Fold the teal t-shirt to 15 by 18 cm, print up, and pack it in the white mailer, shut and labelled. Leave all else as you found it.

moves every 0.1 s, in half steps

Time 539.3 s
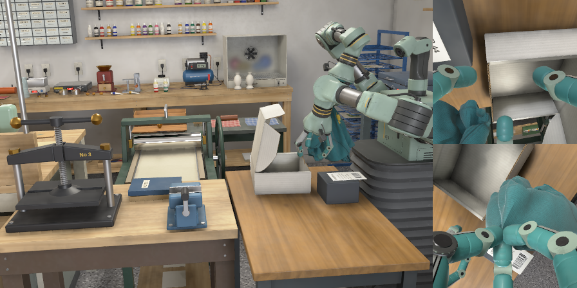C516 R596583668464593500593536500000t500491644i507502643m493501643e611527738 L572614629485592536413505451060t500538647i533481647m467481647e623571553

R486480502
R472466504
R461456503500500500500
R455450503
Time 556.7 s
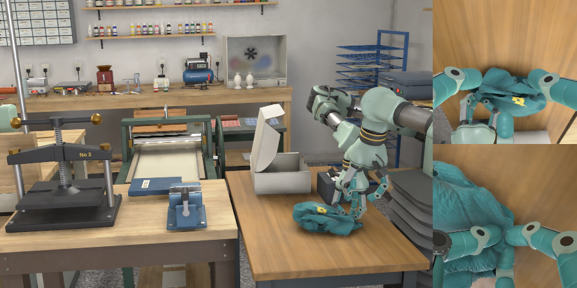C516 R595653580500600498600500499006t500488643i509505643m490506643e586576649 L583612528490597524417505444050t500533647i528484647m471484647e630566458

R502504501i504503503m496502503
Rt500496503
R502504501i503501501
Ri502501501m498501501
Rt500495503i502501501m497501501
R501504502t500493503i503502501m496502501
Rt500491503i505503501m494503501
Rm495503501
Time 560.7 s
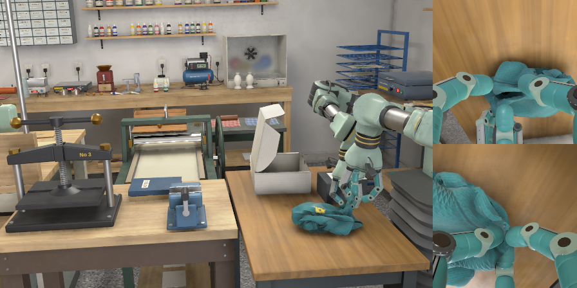C516 R593646585501600495600499498001t500491643i507504642m493504642e589573657 L587620542494598518409502459031t500524646i520488646m480488646e620565468

R501480544496508499500 L516530560492520500500i502499501m498499501
R501482544496508499500 L517528557492518500500
R502484541496508499500 L515524550494516500500
R503486537496506499500m522487483 L513520542494514500500
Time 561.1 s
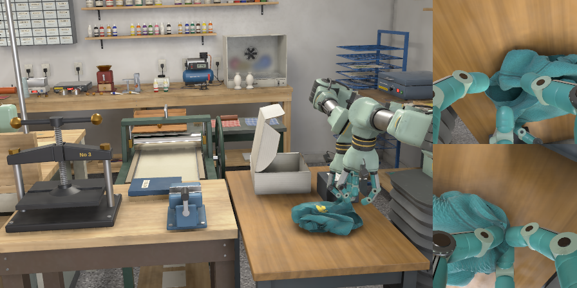C516 R593643592501600492600498493001t500491643i507504642m493504643e592573666 L589625552496599514405500469034t500525646i522487647m479488646e612565477

R503488530496504499500 L509516531496510499500
R503490522 L508510520498508499500
R502494512500502500500 L505504511
L504500505500502500500
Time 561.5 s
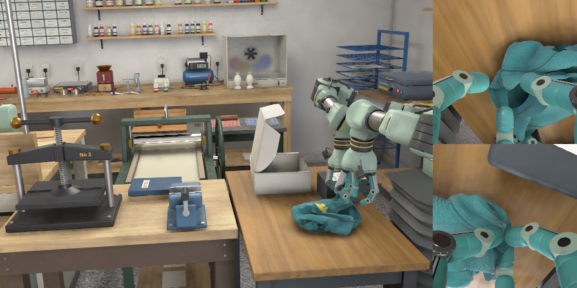C516 R593642597501599490600498491001t500491643i507504642m493504643e595573672 L590628556498599512403501474034t500525646i522487647m479488646e609565481

hold
L502498499
hold
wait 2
L503498497
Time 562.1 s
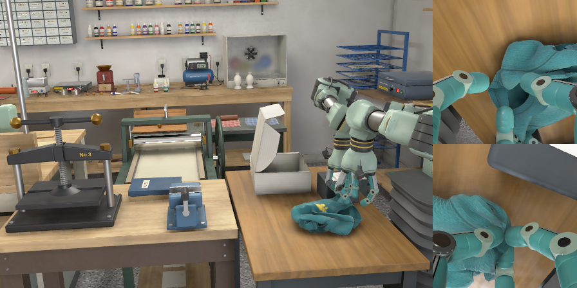C516 R593642597501600491600498491001t500491643i507504642m493504643e595573671 L590628556497599512403501475034t500525646i522487647m479488646e609565482

R503498497498500501500
hold
hold
hold
hold
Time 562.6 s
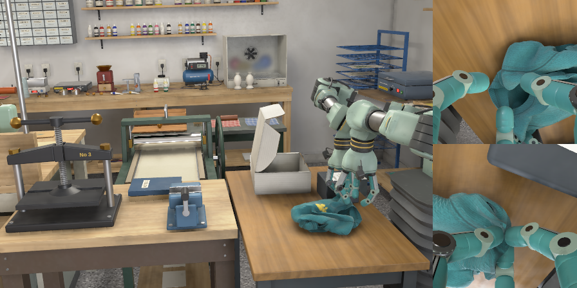C516 R593642596501599490600498491001t500491643i507504642m493504643e595573671 L590628556497599512403500475034t500525646i522487647m479488646e609565481

L502502499498506501500
L501506502499512502500
L501514502497522503500
L501522504495530504500
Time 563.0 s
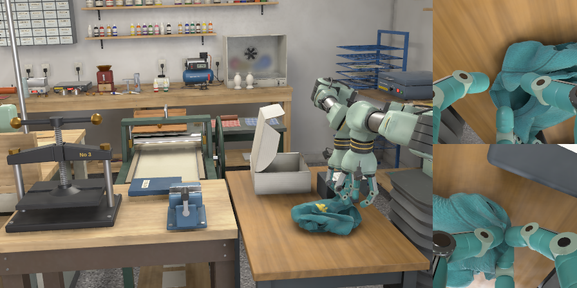C516 R593642596501599490600498491001t500491643i507504642m493504643e595573671 L590629556497599511402499480034t500525646i522487647m479488646e609565482

L501530504492538502500
L500534506492540502500
L499534504494540502500e487506521
L501534504494538502500e488508516
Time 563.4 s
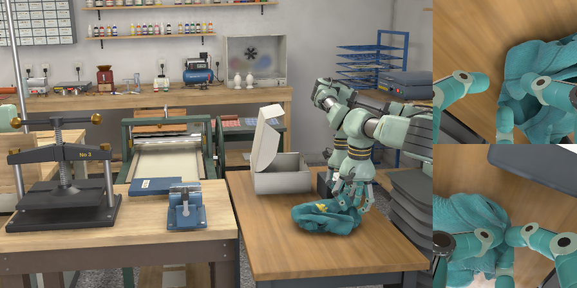C516 R593642596501599490600498491001t500491643i507504642m493504643e595573671 L590635557498600508400498503034t500525646i522487647m479488646e607567485

L501534504495536504500
L503536503494534502500
L501538502496532501500
L502540501496532499500
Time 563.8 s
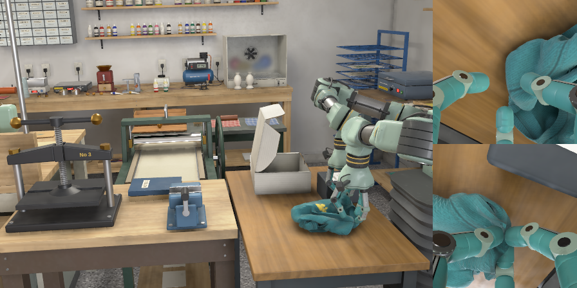C516 R593642596501599490600498491001t500491643i507504642m493504643e595573671 L590642557499600505403498524034t500525646i522487647m479488646e605568487

L502538501496530501500
L502536501496526501500
L502526501498520501500
L502520501498514501500
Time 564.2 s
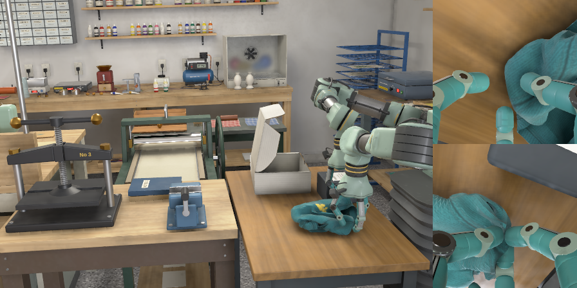C516 R593642596501599490600498491001t500491643i507504642m493504643e595573671 L590648558499600503408498540034t500525646i522487647m479488646e603572489

hold
L502504499500504500500
hold
hold
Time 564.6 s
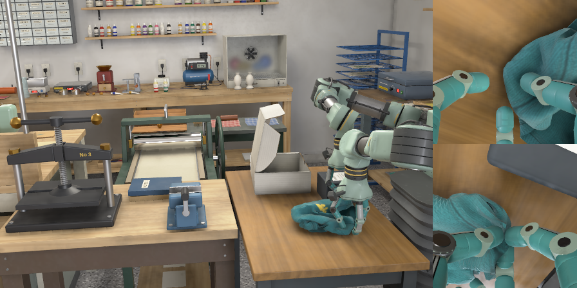C516 R593642596501599490600498491001t500491643i507504642m493504643e595573671 L590650558499600502410498543034t500525646i522487647m479488646e602572490

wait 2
L502500501
L502502501
L502504501
L502506499
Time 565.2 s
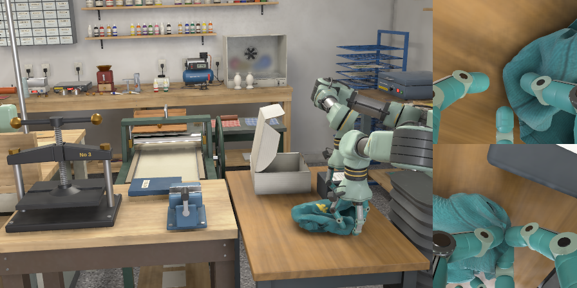C516 R593642596501599490600498491001t500491643i507504642m493504643e595573671 L590650558500600503410498543034t500525646i522487647m479488646e602573490

L502506499
L502506499
L502504499
L502504499
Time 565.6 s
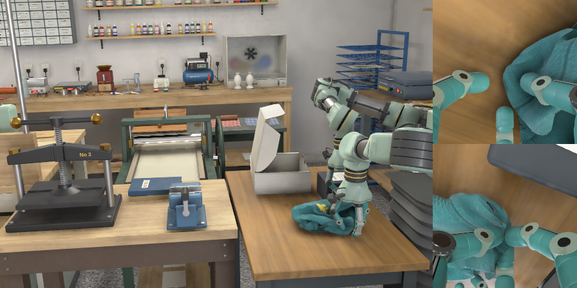C516 R593642596501599490600498491001t500491643i507504642m493504643e595573671 L590652558500600503410499543034t500525646i522487647m479488646e602574490

L502504501
L502506501t500498500i497502499m503502499
L501506502t500491497i487507495m512507495
Lt500497499i496503498m504502498
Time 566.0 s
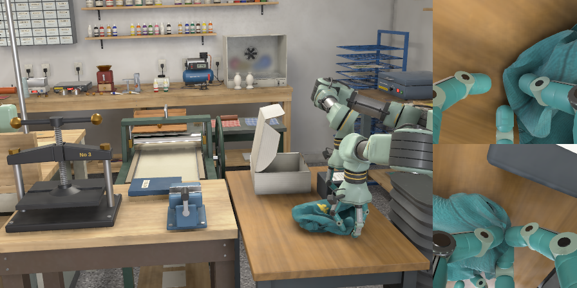C516 R593642596501599490600498491001t500491643i507504642m493504643e595573671 L589653558499600503410498543026t500522645i518490645m482490645e601574490

Lt500491497i489506495m511506495
Lt500491497i490506495m511506495
L504502499t500494498i492504497m508505497
Lt500499501i499501501m501501501
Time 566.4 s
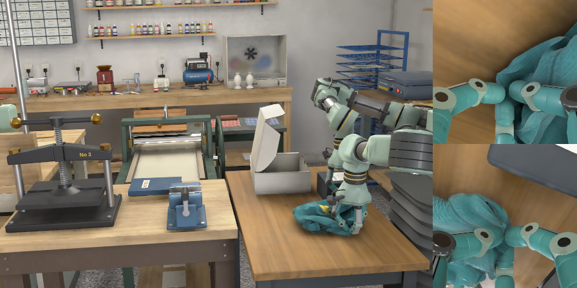C516 R593642596501599490600498491001t500491643i507504642m493504643e595573671 L589653558499600503410498543003t500513642i507496640m493496640e601575490

L502502499t500502502i503498503m497498503
Lt500503502i504498503m496498503
Li504498503
Lt500504502i504498502m497498502
Lt500504503i503498502m497498502
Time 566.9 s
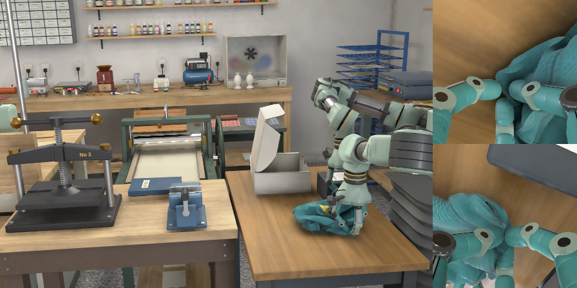C516 R593642596501599490600498491001t500491643i507504642m493504643e595573671 L589653558499600503410498543010t500513643i511493644m489494644e601575490

L502504499i503499501
Lt500506503i503498501m496498501
L502504499t500507503i505497501m495498501
L502502499t500508503m495497501
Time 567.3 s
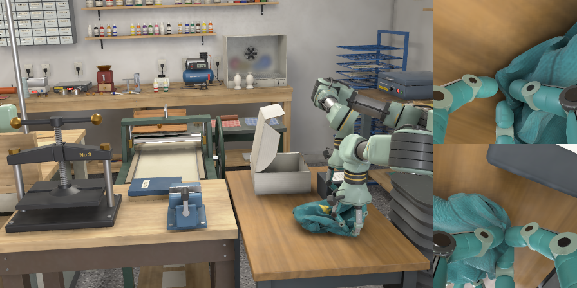C516 R593642596501599490600498491001t500491643i507504642m493504643e595573671 L589653558499600503410498543017t500514644i515491645m485491646e601575490

Lt500509503i505497501m496498501
Lt500509504i504498502m496498501
Lt500502502i498501500m503502499
Lt500494498i488507495m513507494
L500504500t500487494i479512488m522513487
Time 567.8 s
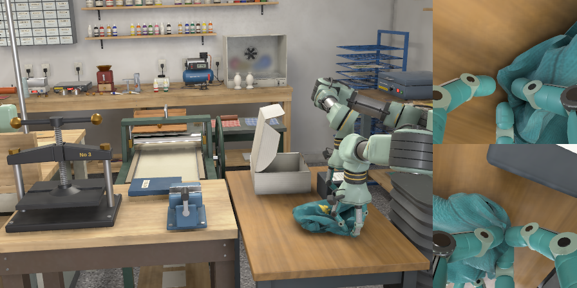C516 R593642596501599490600498491001t500491643i507504642m493504643e595573671 L589653558499600503410498543015t500515644i514492645m486492645e601575490

Lt500486494i481511488m520511488
L502500499t500488494i485509490m515509490
L502500499t500489495i487508492m512509492
L502502499t500491496i489507493m510508494
Lt500493497i492505495m507507495
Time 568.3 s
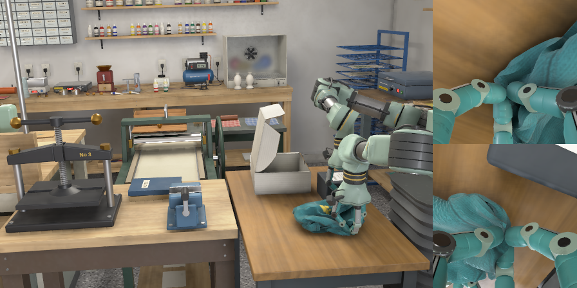C516 R593642596501599490600498491001t500491643i507504642m493504643e595573671 L589653558499600503410498543001t500511643i506496642m495495642e601575490

Lt500495499i495503498m504505498
Lt500498500i498501500m501503500
Lt500493498i492505496m507506496
L500504500t500490496i489507493m510508493
Lt500484491i482511486m517513486
L498504501t500481489i479513483m521515483
Lt500481488i478514482m521515482
L500502500
